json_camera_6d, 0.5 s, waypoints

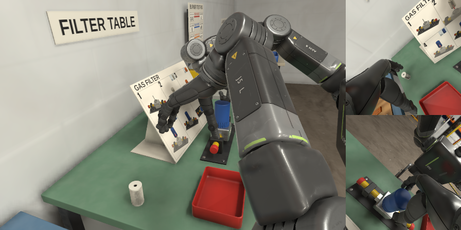R 181 -38 786, 5 90 43, 98 3 -19, 67, tips 15 6 124, 24 88 125, 6 88 126, -10 40 66, -22 39 60. L 41 33 494, 5 91 42, 89 15 -44, 96, tips 15 12 123, 21 -106 124, 4 -106 125, -13 -107 122, -28 -104 102. Base. Camera 459, -5 -91 -42
{"right": {"position": [0.181, -0.038, 0.786], "rotation": [0.185, -0.429, 0.884, 0.981, 0.031, -0.191], "gripper": 0.067, "thumb": [0.015, 0.006, 0.124], "index": [0.024, 0.088, 0.125], "middle": [0.006, 0.088, 0.126], "ring": [-0.010, 0.040, 0.066], "little": [-0.022, 0.039, 0.060]}, "left": {"position": [0.041, 0.033, 0.494], "rotation": [0.461, -0.393, 0.795, 0.886, 0.150, -0.440], "gripper": 0.096, "thumb": [0.015, 0.012, 0.123], "index": [0.021, -0.106, 0.124], "middle": [0.004, -0.106, 0.125], "ring": [-0.013, -0.107, 0.122], "little": [-0.028, -0.104, 0.102]}, "base": [0.000, 0.000, 0.000]}

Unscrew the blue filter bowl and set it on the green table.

{"right": {"position": [0.182, -0.038, 0.787], "rotation": [0.958, -0.166, 0.234, 0.282, 0.391, -0.876], "gripper": 0.067, "thumb": [0.015, 0.006, 0.124], "index": [0.024, 0.088, 0.125], "middle": [0.007, 0.088, 0.126], "ring": [-0.010, 0.040, 0.065], "little": [-0.021, 0.039, 0.060]}, "left": {"position": [0.041, 0.033, 0.495], "rotation": [0.457, -0.397, 0.796, 0.887, 0.148, -0.437], "gripper": 0.096, "thumb": [0.015, 0.012, 0.123], "index": [0.021, -0.106, 0.124], "middle": [0.004, -0.106, 0.125], "ring": [-0.013, -0.107, 0.122], "little": [-0.028, -0.104, 0.102]}, "base": [0.000, 0.000, 0.000]}
